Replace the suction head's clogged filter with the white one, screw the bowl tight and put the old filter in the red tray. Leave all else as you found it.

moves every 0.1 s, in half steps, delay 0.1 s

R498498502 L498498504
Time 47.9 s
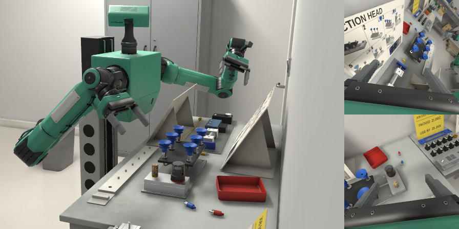C515 R475591545565562456445498416110e377625581 L569570676483560421407464492110e572602786

R498494502 L500494502
R500486504e500486498 L500486502e500488500
R500474504e500472500 L498474502e500476500
R498462504e500462500 L498464504e498466500
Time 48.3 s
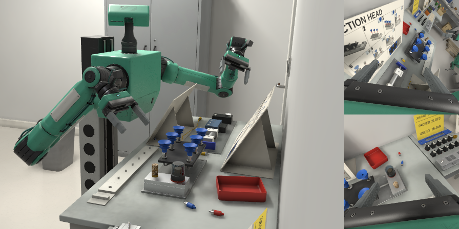C515 R475588545565562456445498416110e377622581 L569567676483560421407464492110e573599786

R498452504e502456496 L498454504e500458498
R500442502e505448490 L500444504e502450496
R500444502e503448492 L500446504e502452496
R498452502e500454498 L498454502e500456498
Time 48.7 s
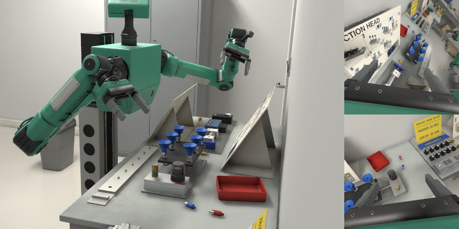C515 R475577545565562456445498416110e377611580 L569557676483560421407464492110e573589785

R498458504e498458502 L498458502e500458500
R498456504e498456500 L498458504e500460500
R500456502e500456498 L500456504e500460500
R500456502e500456498 L500456504e500458500
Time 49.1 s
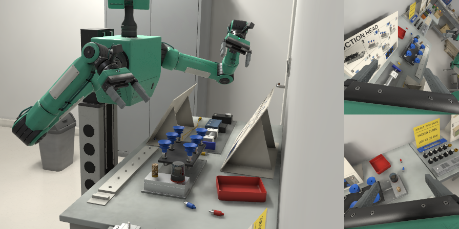C515 R475568545565562456445498416110e377602580 L569547676483560421407464492110e573580785

R500456502e500458500 L498458502e500460500
R498454504e500456500 L498456502e500458500
R498454504e500456500 L498454504e500458500
R498454504e500454498 L500454504e500458500
